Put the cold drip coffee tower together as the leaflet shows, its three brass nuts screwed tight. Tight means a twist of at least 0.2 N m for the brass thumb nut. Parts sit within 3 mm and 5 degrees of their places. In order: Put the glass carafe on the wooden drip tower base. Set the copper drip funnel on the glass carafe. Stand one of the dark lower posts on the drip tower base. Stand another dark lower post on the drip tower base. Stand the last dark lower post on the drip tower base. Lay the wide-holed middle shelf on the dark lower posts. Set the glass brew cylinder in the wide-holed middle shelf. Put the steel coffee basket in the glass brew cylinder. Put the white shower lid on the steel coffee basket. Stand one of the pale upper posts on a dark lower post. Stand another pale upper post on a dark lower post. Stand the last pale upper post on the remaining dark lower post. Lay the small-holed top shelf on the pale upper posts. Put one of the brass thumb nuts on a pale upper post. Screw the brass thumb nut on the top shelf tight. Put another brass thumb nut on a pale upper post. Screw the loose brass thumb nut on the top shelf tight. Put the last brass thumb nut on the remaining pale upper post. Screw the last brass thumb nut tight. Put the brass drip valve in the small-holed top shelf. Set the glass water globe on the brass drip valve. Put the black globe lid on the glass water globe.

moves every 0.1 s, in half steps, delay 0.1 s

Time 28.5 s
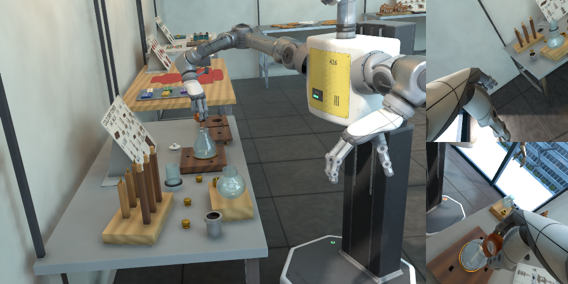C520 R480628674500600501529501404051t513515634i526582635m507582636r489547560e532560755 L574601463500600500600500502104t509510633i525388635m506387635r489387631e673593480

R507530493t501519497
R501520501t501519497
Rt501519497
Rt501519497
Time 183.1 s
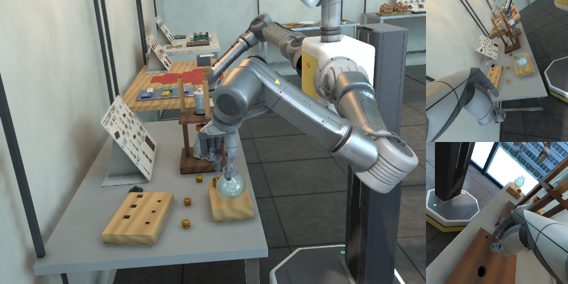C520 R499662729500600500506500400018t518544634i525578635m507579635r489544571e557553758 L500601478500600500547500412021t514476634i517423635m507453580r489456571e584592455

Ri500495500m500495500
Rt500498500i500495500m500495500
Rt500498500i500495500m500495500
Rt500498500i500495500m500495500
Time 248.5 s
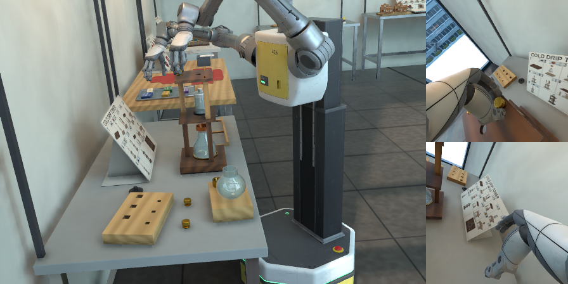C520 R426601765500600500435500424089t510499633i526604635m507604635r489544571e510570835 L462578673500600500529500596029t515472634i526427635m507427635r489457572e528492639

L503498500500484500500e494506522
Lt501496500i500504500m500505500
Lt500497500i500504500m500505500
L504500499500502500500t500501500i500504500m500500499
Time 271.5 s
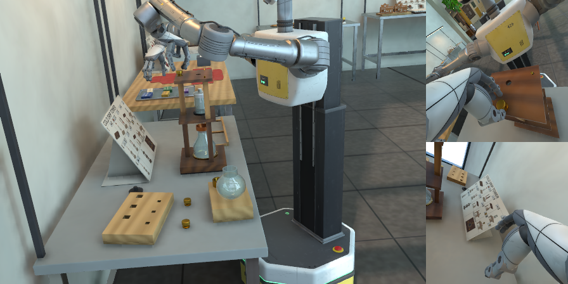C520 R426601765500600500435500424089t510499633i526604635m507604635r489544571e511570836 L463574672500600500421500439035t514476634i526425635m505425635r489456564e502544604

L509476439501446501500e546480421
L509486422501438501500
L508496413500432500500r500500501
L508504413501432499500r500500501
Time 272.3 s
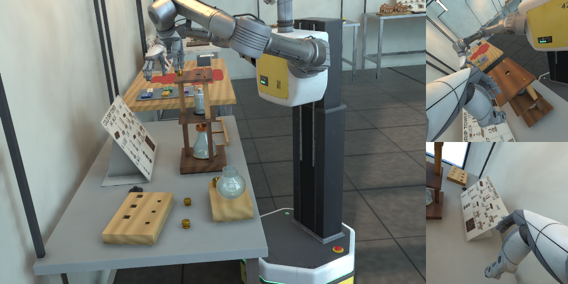C520 R426601765500600500435500424089t510499633i526604635m507604635r489544571e511570836 L464570642500600500499500400040t514478634i525421635m506422635r489457571e530538567

L505522424499432501500
L505526429500434503500
L505530432500434503500
L503536434500432500500e567488475
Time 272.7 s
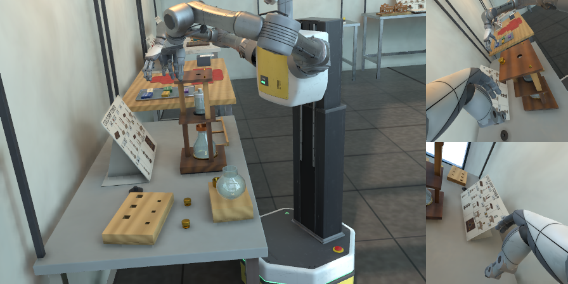C520 R426601765500600500435500424089t510499633i526604635m507604635r489544571e511570836 L465576625500600500548500412040t514478634i525421635m506422635r489457571e548537556

L503542436500432500500e560486482
L504548441499436501500
L504552446499442501500
L503558451499446501500
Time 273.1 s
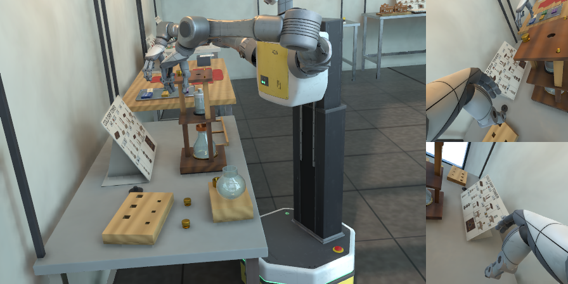C520 R426601765500600500435500424089t510499633i526604635m507604635r489544571e511570836 L465585611501600501584500446040t514478634i525421635m506422635r489457571e561535551

L501564455499448501500
L503572456499446501500
L504584455499444501500
L504600455497444500500
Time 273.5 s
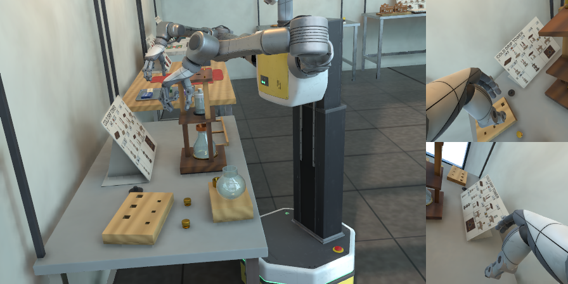C520 R426601765500600500435500424089t510499633i526604635m507604635r489544571e510570835 L465598601501600501599500484040t514478634i525421635m506422635r489457571e565540548

L505612456497444500500
L504620458499444501500e472576494
L504624460499446501500e468580498
L504622463497448500500e463584502
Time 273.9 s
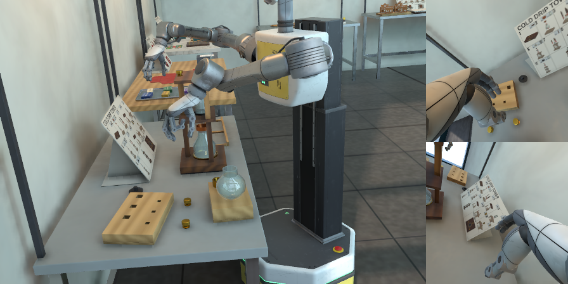C520 R426601765500600500435500424089t510499633i526604635m507604635r489544571e511570835 L466622592500600501597499526040t514478634i525421635m506422635r489457571e562554545

Re499492499 L505622468497450500500e462588506
Re500494500 L504616472497452500500e461586512
L503602477497456500500e463578516
Re496502498 L503582483496464501500e467564517
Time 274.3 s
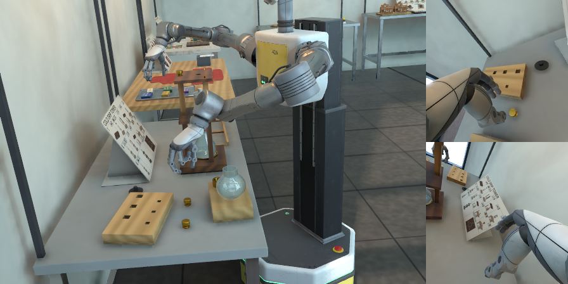C520 R426601765500600500435500424089t510499633i526604635m507604635r489544571e511569836 L466648585500600501580499560040t514478634i525421635m506422635r489457571e555572546

L503566492497478500500
L503546497
L501520499499498501500
L501504499
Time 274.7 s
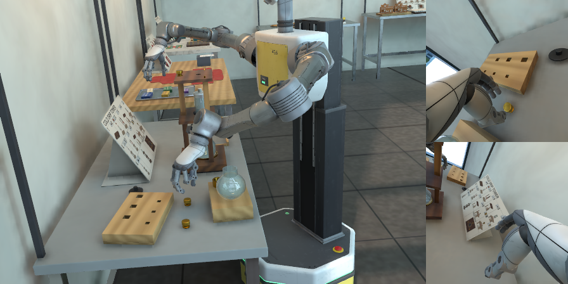C520 R426601765500600500435500424089t510499633i526604635m507604635r489544571e511570836 L467662583501600501569499573040t514478634i525421635m506422635r489457571e551582549

hold
hold
L500516500
L499534499500502500500
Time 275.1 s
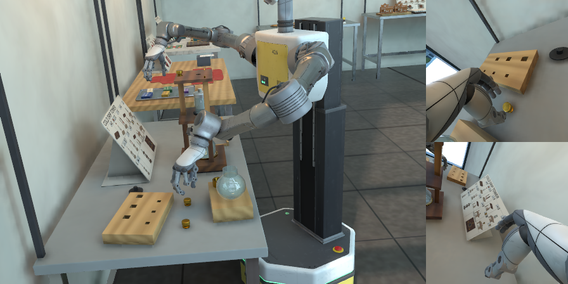C520 R426601765500600500435500424089t510499633i526604635m507604635r489544571e511570836 L467663583500600500568500573040t514478634i525421635m506422635r489457571e551583549

L500538497
L503532497
L503526500e494514505
L503518500
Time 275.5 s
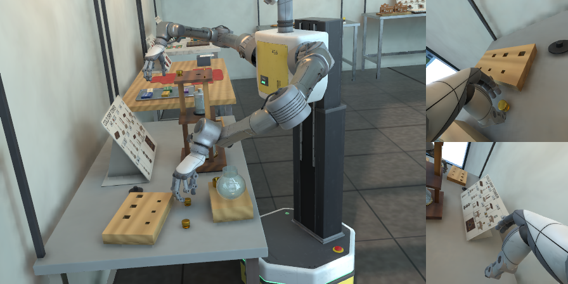C520 R426601765500600500435500424089t510499633i526604635m507604635r489544571e511570836 L466670583500600500569500572040t514478634i525421635m506422635r489457571e551588550

L500508500
hold
hold
L504498499
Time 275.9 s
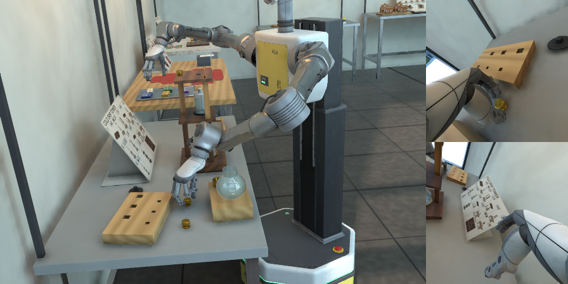C520 R426601765500600500435500424089t510499633i526604635m507604635r489544571e511570836 L466673583500600500569500572040t514478634i525421635m506422635r489457571e550589551

Lm500502500
L504502499t501496501i500504501m500505500
L503504497
Li500504500m500505500
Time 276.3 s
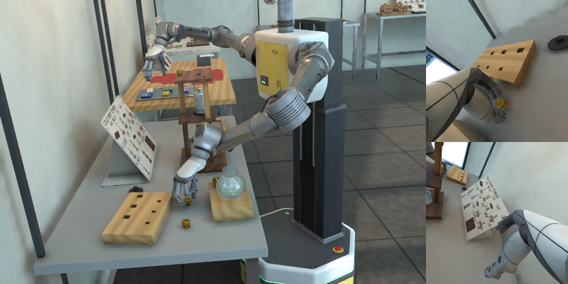C520 R426601765500600500435500424089t510499633i526604635m507604635r489544571e511570836 L466673582500600500569500572036t514476634i525423636m506425635r489457571e550589551

L503500500t501495500i500505500m500505500
Lt501495500i500506500m500505500
Lt501495500m500505500
Lt501495500i500506500m500505500
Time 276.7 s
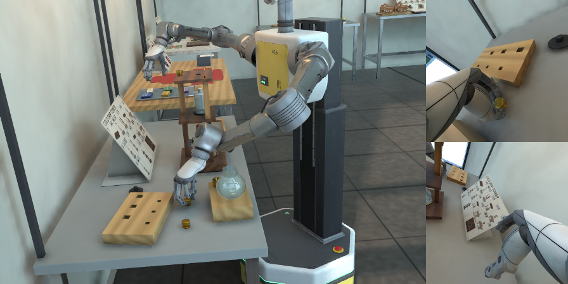C520 R426601765500600500435500424089t510499633i526604635m507604635r489544571e511570836 L466674582500600500569500572024t515470634i525429636m506431635r489457571e550590551

Lt501496500i500506500m500505500
Lt500500499i500506500m501500500
Lt500495499i500503499m500502499
Lt501487497i499504498m500505498r500499497
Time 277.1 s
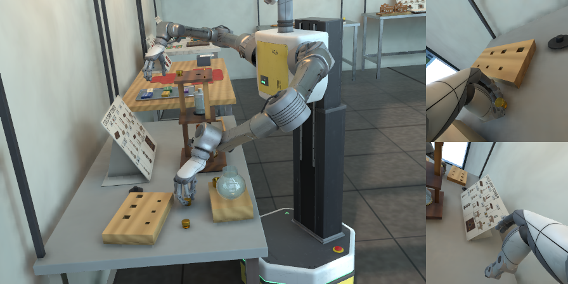C520 R426601765500600500435500424089t510499633i526604635m507604635r489544571e511570836 L466674582500600500569500572020t515470634i526434636m507434636r489457571e550590551

Lt502482495i499506497m499507497r500500497
L501492499t501487496i499505498m500505498r500500497
L501484499t501487497i499508498m500507498r500500497
L501470499t501487497r500500497
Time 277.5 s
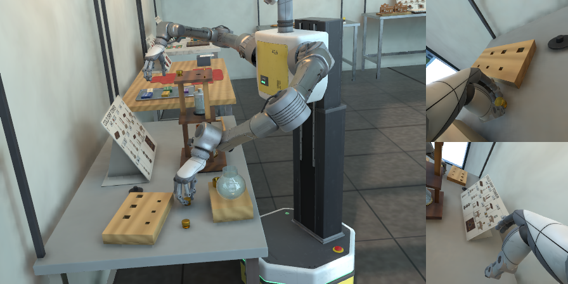C520 R426601765500600500435500424089t510499633i526604635m507604635r489544571e511570836 L466673582500600500569500573017t516467634i526432636m507434635r489457568e550590550

L503458500t501487496m500507497r500500497
L503452500t501485496r500499497
L503458500t502483495i498509497m499508496r500499497e499470496
L501474499t502482495r500499497
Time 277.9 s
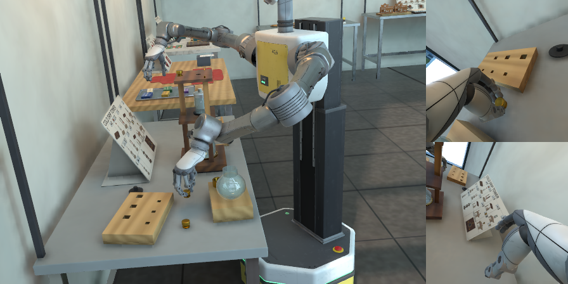C520 R426601765500600500435500424089t510499633i526604635m507604635r489544571e511570836 L466664582500600500569500572017t516467634i526433636m507435635r489456564e551585549

L500490500t502482495r500499497
Lt502482495
Lt501482495i499510497r500499499
L503494500t501482495r500499499
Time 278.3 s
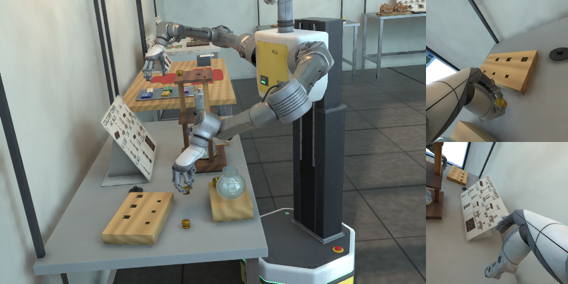C520 R426601765500600500435500424089t510499633i526604635m507604635r489544571e511570836 L466663582500600500569500572017t516467634i525433636m506435635r489455561e551583549

L503474509500504500500t501482495
L501450518500510500500t501482495
L498426530500512500500t501483494
L496412540500514500500t501483494e486446502
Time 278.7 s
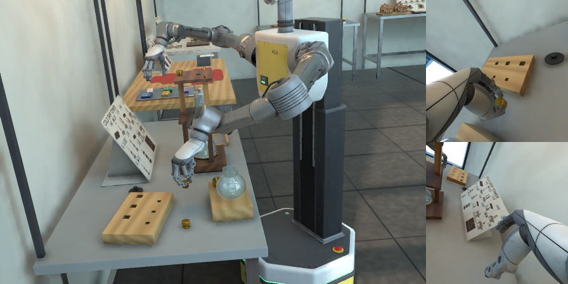C520 R426601765500600500435500424089t510499633i526604635m507604635r489544571e511570836 L466655585500600500572500569016t516467635i526433636m506435635r489454560e551580549

L496402551500514500500t501483494e480436505
L496392556500514500500t501483495
L496390559500516497500t501483495
L497390561500516497500t501483495
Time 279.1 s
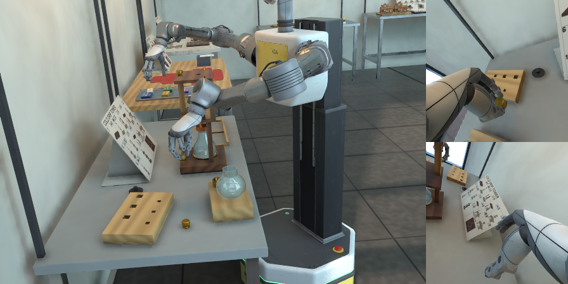C520 R426601765500600500435500424089t510499633i526604635m507604635r489544571e511570836 L465634596499600500579501561016t516467634i526433636m506435635r489454560e548567549

L498390565500516500500t501483494e475430521
L500392566500516500500t501483494e477430522
L501394568501518499500t501483494e477430528
L501396571501518499500t501483495
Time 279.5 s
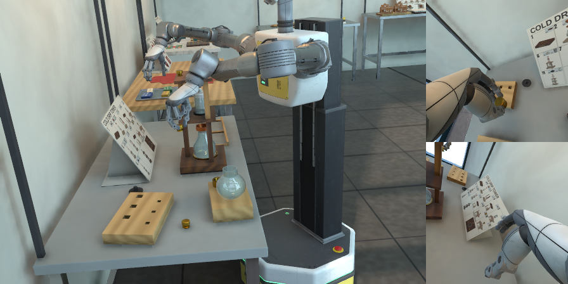C520 R426601765500600500435500424089t510499633i526604635m507604635r489544571e511570836 L464611610500600500586501551016t516466634i526433636m506435635r489454560e544553553

L504398574500520500500t501483495i498511496
L508400575500522500500t501483495
L512404580501522499500t501483495
L516408584501524499500t501482495e480438540
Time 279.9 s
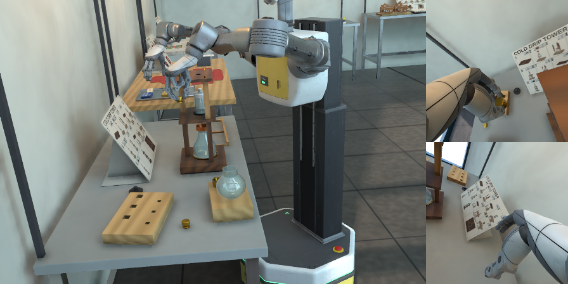C520 R426601765500600500435500424089t510499633i526604635m507604635r489544571e510570835 L465590627500600499593500537016t516467634i526433636m506435635r489454560e539539560

L519416590500528500500t501482495e480440543
L523422594500530500500t501482495
L530430598500534500500t501482495
L535440601503536500500t501482495
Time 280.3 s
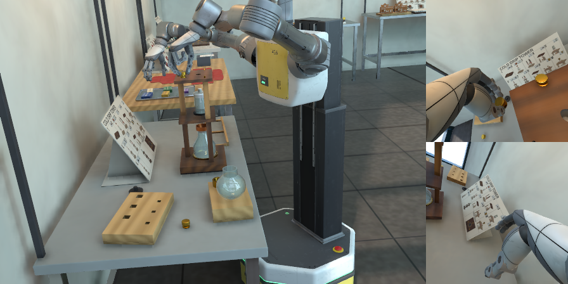C520 R426601765500600500435500424089t510499633i526604635m507604635r489544571e510570835 L469572647500600499599500517016t516467634i526433636m506436635r489454560e535526569

L541450604503538500500t501482495m501506498
L544460607501540499500t501482495
L544470607501542499500t501482494
L544478604503542500500t501482494
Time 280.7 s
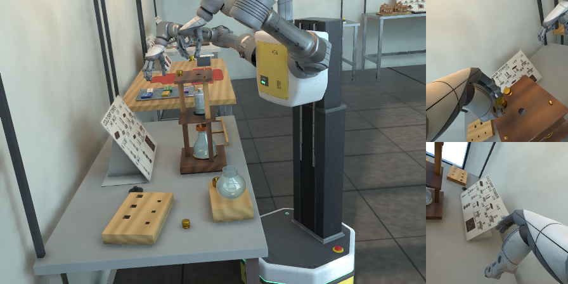C520 R426601765500600500435500424089t510499633i526604635m507604635r489544571e510570835 L477562670500600499599500488016t516467634i527433636m507435635r489454560e530519579

L540488589503538500500t501482494
L535498575501536499500t501483494
L525512553501530499500t501483494i497511496
L517524533503524500500t501483494
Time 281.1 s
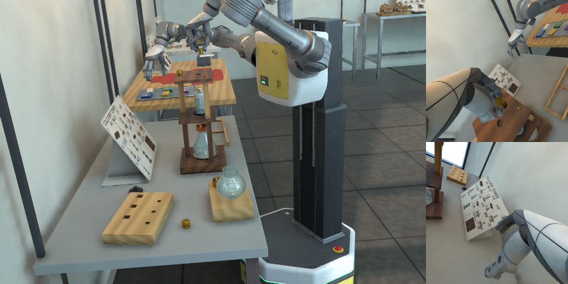C520 R426601765500600500435500424089t510499633i526604635m507604635r489544571e510570835 L485561689500600499592499461016t516466634i527433636m507435635r489454560e523517589

L509532516503514500500t501483495
L506532503t501483495
L503520500t501483495
L503506500t501482495
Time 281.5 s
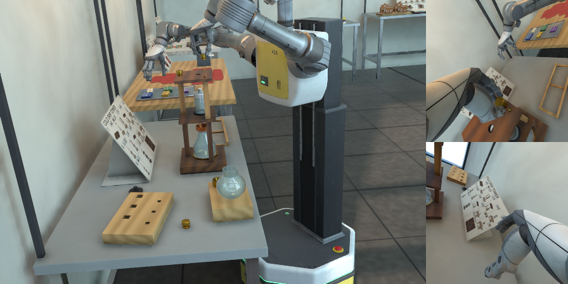C520 R426601765500600500435500424089t510499633i526604635m507604635r489544571e510570835 L486567692500600500588500453016t516467634i526433635m507435635r489454560e519522590

Lt501482495
Lt501482495
L503498497t501482494
L504500496t501482494
L504502496t501482494
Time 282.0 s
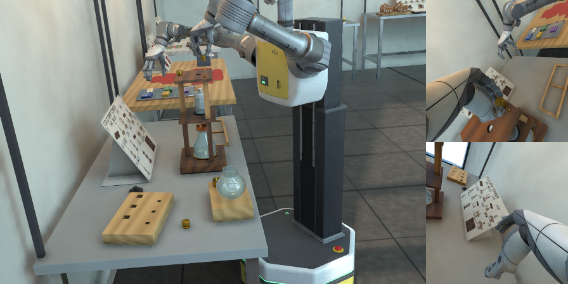C520 R426601765500600500435500424089t510499633i526604635m507604635r489544571e510570835 L486568692500600500588500453016t516467634i526433635m507435635r489454560e518522590

L503502494t501483495e503498497
L503502494t501483495
Lt501483495
L504500499t501482495
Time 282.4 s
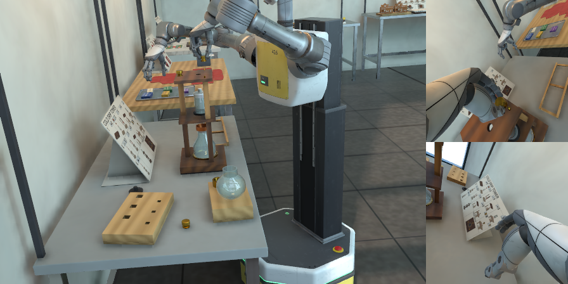C520 R426601765500600500435500424089t510499633i526604635m507604635r489544571e510570835 L486569691500600500588500453016t516467634i526433635m507435635r489454560e519522589

Lt501482495
Lt501482495
L504500499t501482494
L504510499t501482494
L504520499t501482494
L504526499t501483495
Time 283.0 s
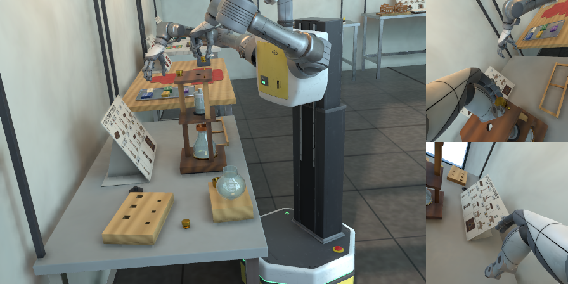C520 R426601765500600500435500424089t510499633i526604635m507604635r489544571e510570835 L487570691500600500588500453016t516467634i526433635m507435635r489454560e519523589

L504526499t501483495
L504520499t501483495
L504514499t501482494
L503512500t501482494
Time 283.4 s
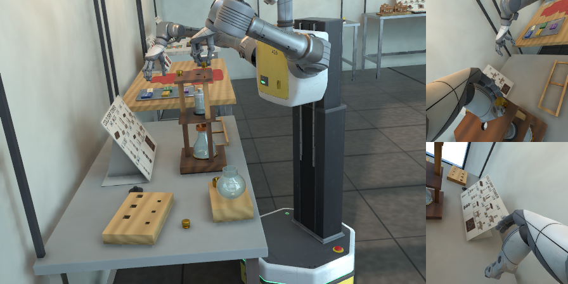C520 R426601765500600500435500424089t510499633i526604635m507604635r489544571e510570835 L487575691500600500588500453016t516467634i526433635m507435635r489454560e517526589

L503512500t501482494
Lt501482495
Lt501482495i498510497
Lt501482495
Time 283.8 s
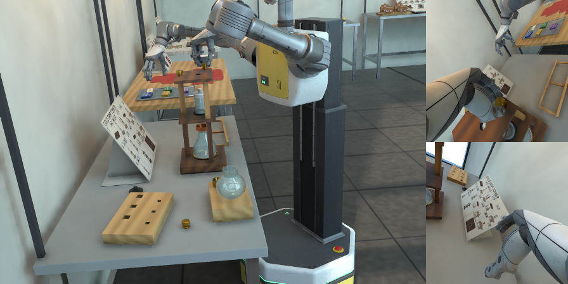C520 R426601765500600500435500424089t510499633i526604635m507604635r489544571e510570835 L487576691500600500588500453016t516467634i526434635m507436635r489454560e516527589

Lt502482494
L504508499t502482494
L504498499t502482494
L504486499t501482495
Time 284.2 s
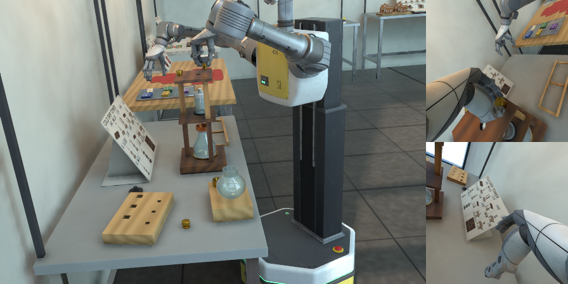C520 R426601765500600500435500424089t510499633i526604635m507604635r489544571e510570835 L487576691500600500588500453016t516467634i526434635m507436635r489454560e516527589

L503472500t501482495
L503464500t501482495
L504476499t501482494
Lt501482494
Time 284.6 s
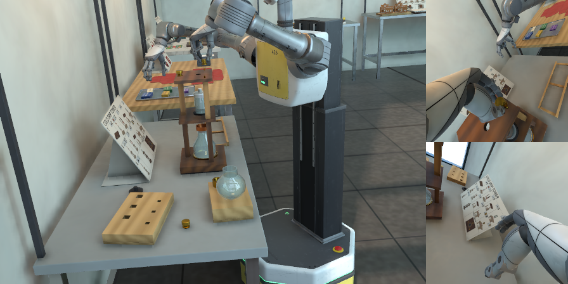C520 R426601765500600500435500424089t510499633i526604635m507604635r489544571e510570835 L487571691500600500588500453016t516467634i526433635m507435635r489454560e518524589

Lt501482494
Lt501483494i498511496
Lt501483495
L503506497t501483495
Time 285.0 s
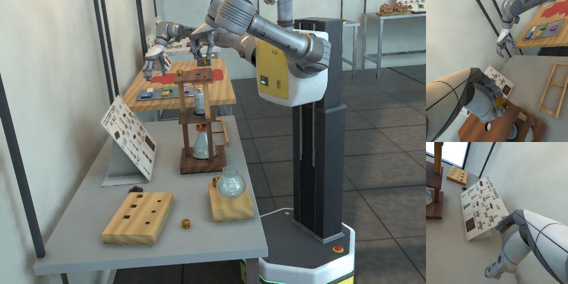C520 R426601765500600500435500424089t510499633i526604635m507604635r489544571e510570835 L487571691500600500588500453016t516467634i526433635m507435635r489454560e518524589

L503516497t502482495
L501518499t502482495
L501516499t502482495
L503512500t502482495
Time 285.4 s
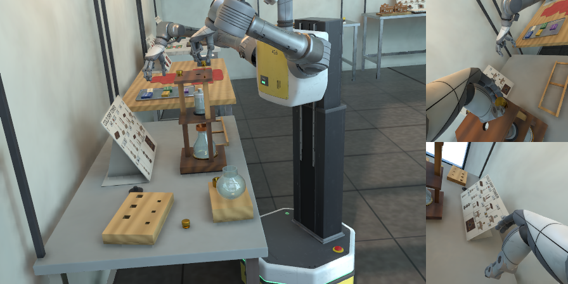C520 R426601765500600500435500424089t510499633i526604635m507604635r489544571e510570835 L486574691500600500588500453016t516467634i526433635m507435635r489454560e517526589

L504508499t502482495
L504506499t502482494
L504506499t502482494
L503506500t502482494
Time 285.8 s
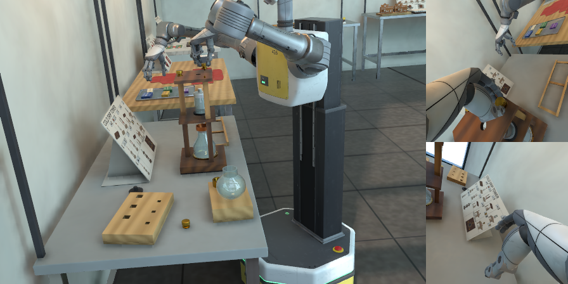C520 R426601765500600500435500424089t510499633i526604635m507604635r489544571e510570835 L487576691500600500588500453016t516467634i526433635m507435635r489454560e517527589

L503506500t502482495
Lt502482495
Lt502482494
L503502497t502482494
Lt502482494
L504502499500502500500t502483495
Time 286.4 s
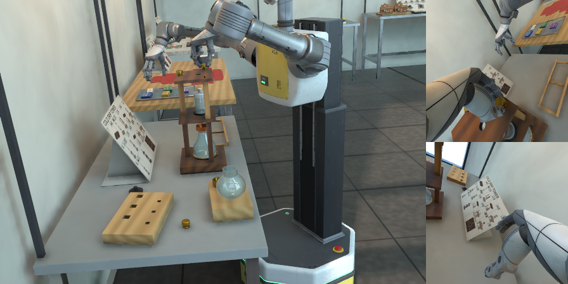C520 R426601765500600500435500424089t510499633i526604635m507604635r489544571e510570835 L486577691500600500588500453016t516467634i526433635m507435635r489454560e516528589

L504504499500508500500t502483495i497511497
L504504499500518500500t502484495i497510497
L501504499500540500500
L501506499500566500500t502485496m500505498
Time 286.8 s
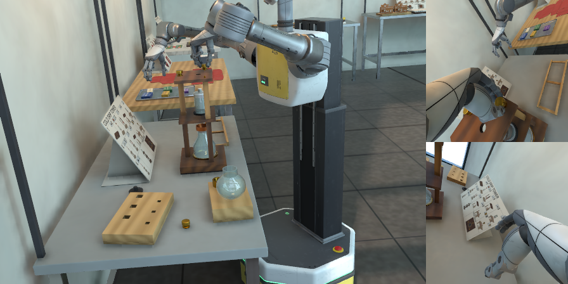C520 R426601765500600500435500424089t510499633i526604635m507604635r489544571e510570835 L487577691500600500583500444016t516467634i525433635m507435635r489454560e516529587

L503506497500590500500t502485496
L503504497499604499500t502485496i499510497
L501504499500608497500t502485495
L501506501501612499500t502485495
